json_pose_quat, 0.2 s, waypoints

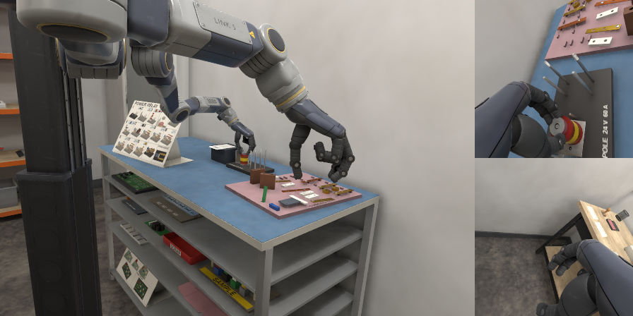R 493 -239 257, 0 -1 -100, 100 0 0, 49, tips 15 14 125, 24 79 126, 6 78 125, -10 40 66, -21 40 60. L 382 666 78, 2 0 -100, -97 25 -2, 19, tips 14 -31 124, 24 -66 125, 6 -64 125, -9 -41 57, -21 -41 52. Base. Camera 344 -817 428, 1 97 -25, 100 0 4
{"right": {"position": [0.493, -0.239, 0.257], "rotation": [0.004, 0.707, 0.707, 0.000], "gripper": 0.049, "thumb": [0.015, 0.014, 0.125], "index": [0.024, 0.079, 0.126], "middle": [0.006, 0.078, 0.125], "ring": [-0.010, 0.040, 0.066], "little": [-0.021, 0.040, 0.060]}, "left": {"position": [0.382, 0.666, 0.078], "rotation": [0.010, -0.612, 0.790, -0.007], "gripper": 0.019, "thumb": [0.014, -0.031, 0.124], "index": [0.024, -0.066, 0.125], "middle": [0.006, -0.064, 0.125], "ring": [-0.009, -0.041, 0.057], "little": [-0.021, -0.041, 0.052]}, "base": [0.000, 0.000, 0.000]}

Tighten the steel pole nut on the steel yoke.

{"right": {"position": [0.492, -0.240, 0.257], "thumb": [0.015, 0.014, 0.124], "little": [-0.022, 0.040, 0.059]}, "left": {"position": [0.382, 0.665, 0.079], "rotation": [0.010, -0.613, 0.790, -0.007], "gripper": 0.003, "thumb": [0.017, -0.046, 0.119], "index": [0.022, -0.055, 0.122], "middle": [0.006, -0.057, 0.122], "ring": [-0.010, -0.041, 0.057], "little": [-0.021, -0.041, 0.051]}}
